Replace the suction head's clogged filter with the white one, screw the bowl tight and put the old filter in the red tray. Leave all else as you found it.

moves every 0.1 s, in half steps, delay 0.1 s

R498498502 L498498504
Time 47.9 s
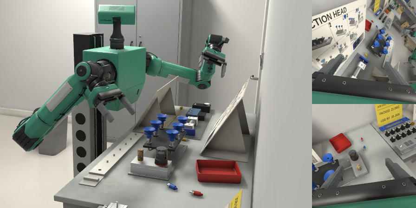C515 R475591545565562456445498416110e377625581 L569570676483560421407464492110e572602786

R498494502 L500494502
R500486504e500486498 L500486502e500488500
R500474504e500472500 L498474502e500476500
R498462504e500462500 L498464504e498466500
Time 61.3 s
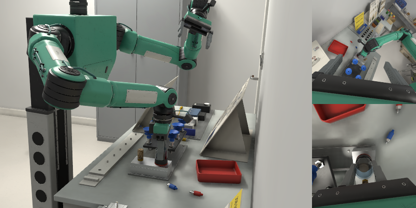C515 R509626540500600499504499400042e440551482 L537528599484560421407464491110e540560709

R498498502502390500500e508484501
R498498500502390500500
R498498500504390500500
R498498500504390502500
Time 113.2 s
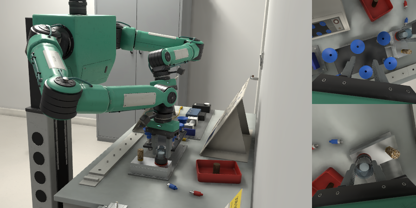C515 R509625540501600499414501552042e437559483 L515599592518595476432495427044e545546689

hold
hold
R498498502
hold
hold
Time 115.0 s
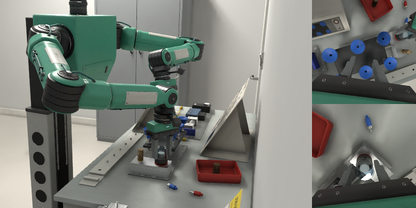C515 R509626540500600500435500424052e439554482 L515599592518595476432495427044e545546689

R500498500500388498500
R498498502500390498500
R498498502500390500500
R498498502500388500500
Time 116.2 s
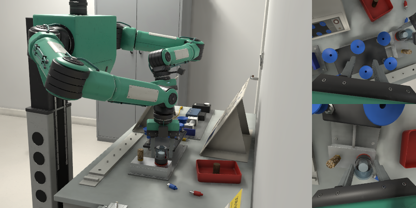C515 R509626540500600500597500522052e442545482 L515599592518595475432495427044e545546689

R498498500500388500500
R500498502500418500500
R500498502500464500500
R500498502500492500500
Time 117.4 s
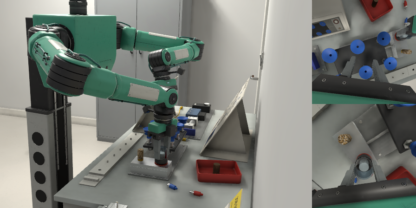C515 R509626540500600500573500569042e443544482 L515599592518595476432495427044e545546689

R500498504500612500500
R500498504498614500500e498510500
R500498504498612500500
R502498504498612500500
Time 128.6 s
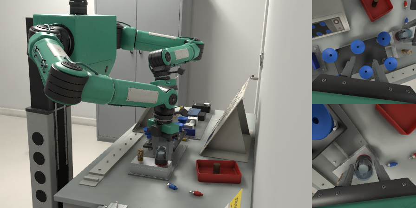C515 R510626540500600500585500447052e441548482 L515599592518595475432494427044e545546689

R498498500500392500500
R500498502502390500500
R498498502502392500500
R498498502500392498500e508488503
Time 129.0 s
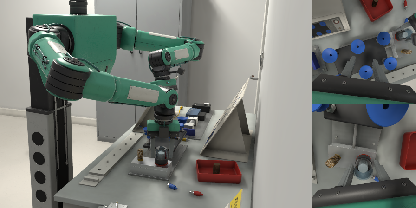C515 R509626540499600500597500525052e442545482 L515599592518595475432494427044e545546689

R498498502500392498500
R498498502500392500500
R498498502500392500500
R500498502500392500500e510484503
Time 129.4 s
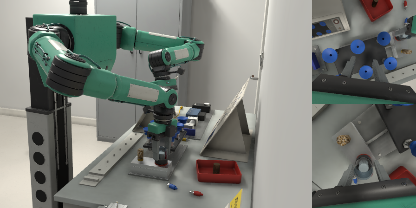C515 R509626540500600500548500588052e443543482 L515599592518595475432494427044e545546689

R498498502500392500500
R500496502500424500500
R498498502500468500500
hold
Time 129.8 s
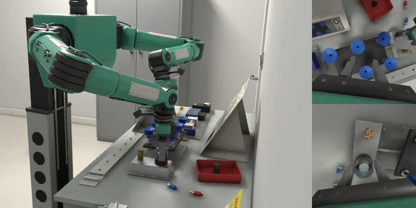C515 R510626540500600500495500600052e444541482 L515599592518595475432494427044e545546689

R498498502500500500460
R498498502500500500460
R498498502500500500490
R498498502500500500490
R498498502500502500490
R498498502500532500500
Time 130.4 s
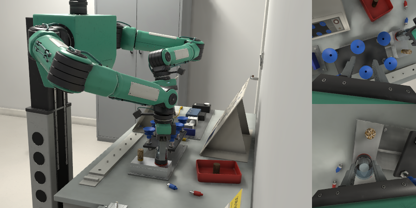C515 R509626540500600500495500600042e444541482 L515599592518595475432494427044e545546689

R498498502500576500500
R500498502500600500500
R500498502500606502500e502512502
R500498502500608502500
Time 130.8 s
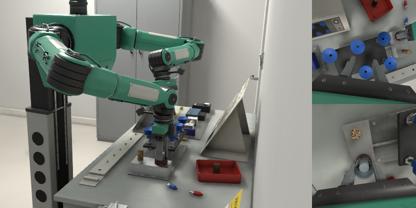C515 R509626540500600500549500587042e443543482 L515599592518595476432495427044e545546689

R500498502500608502500
R500498504498608502500e504506502
R500498504498606502500
R500498504500606502500
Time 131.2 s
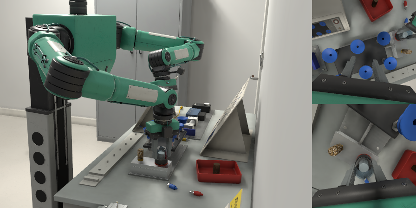C515 R509626540501600500597499524042e442545482 L515599592518595476432495427044e545546689

R500498504500608502500
R502498504500608502500
R502498504500608502500
R502498504500608502500e506510504
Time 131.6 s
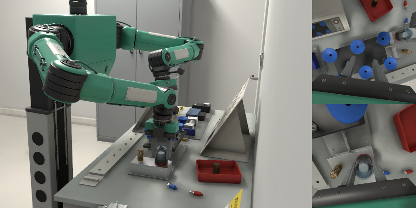C515 R509626540501600500585499447042e440549482 L515599592518595476432495427044e545546689

R502498504500606504500
R504498504500606504500
R504498504500608502500
R504498502500608502500e504512504
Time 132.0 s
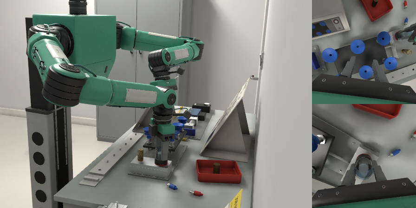C515 R509626540500600500520499402042e440551482 L515599592518595476432495427044e545546689

R504498502500606500500
R504498502500608500500
R504498502500608500500
R504498500500608500500e502512504
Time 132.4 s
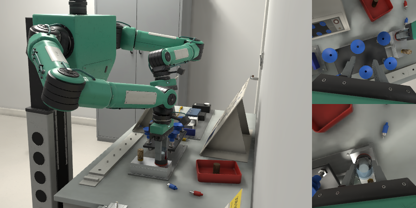C515 R509626540500600500443500418042e439555482 L515599592518595475432495427044e545546689

R504498500500606500500
R504498500500592500500
R504498500500572500500
R502498500500554500500
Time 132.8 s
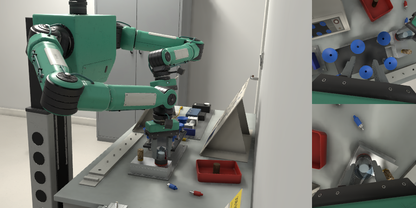C515 R509626540500600500403500476042e438557482 L515599592518595475432494427044e545546689

R502498500500542500500
R502498500500532502500
R502498500500524502500
R502498500500514500500e508496503
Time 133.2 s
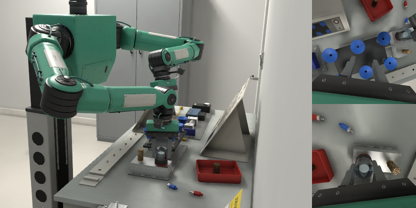C515 R509626540500600500400500505042e438559483 L515599592518595475432495427044e545546689

hold
hold
R502498500500508502500
R502498500500514502500
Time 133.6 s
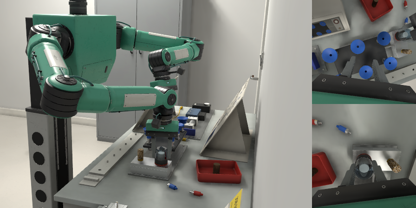C515 R509626540500600500400500509042e438558483 L515599592518595475432495427044e545546689

R502498500500516502500
R502498500500516502500
hold
R502498500500506502500
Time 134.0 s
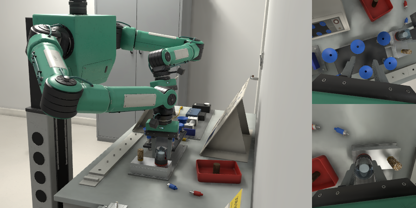C515 R509626540500600500402500519042e438558483 L515599592518595475432495427044e545546689

hold
hold
R500498502500500500500
hold
hold
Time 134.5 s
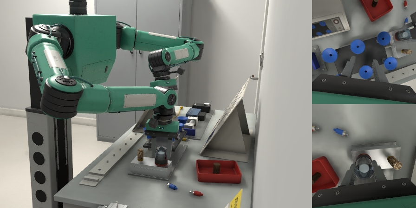C515 R509626540500600500402500520042e438559483 L515599592518595475432494427044e545546689

hold
R498498502
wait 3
R498498502500500500520
hold
hold
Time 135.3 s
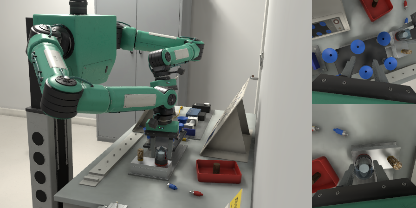C515 R509626540500600500402500520062e438558483 L515599592518595475432494427044e545546689

hold
R500492502
R502468500500502500500
R502440500498502498515
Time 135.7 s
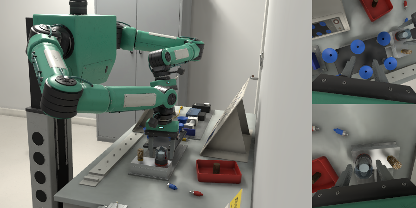C515 R509624540500600500402500520062e438557482 L515599592518595476432495427044e545546689

R498416502493496485500
R488404503490490473518
R473404506489488467500
R463414511489490467507
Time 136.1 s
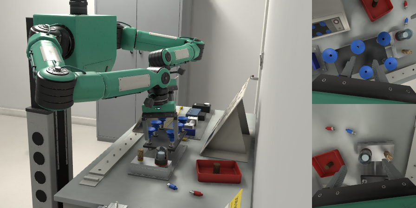C515 R507605541517598495403518514093e432550478 L515599592518595475432494427044e545546689

R463436511492492475500e463472483
R471458510495494484500
R485480507
R496494504498500498500
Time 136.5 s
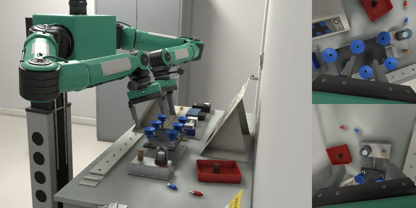C515 R501595542531595491406532509100e426546476 L515599592518595475432495427044e545546689

hold
R498500502500500500500
hold
hold
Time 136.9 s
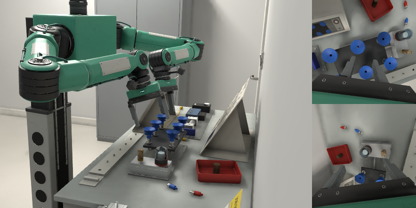C515 R501595542531595491406532509100e426546476 L515599592518595476432495427044e545546689

hold
hold
hold
hold
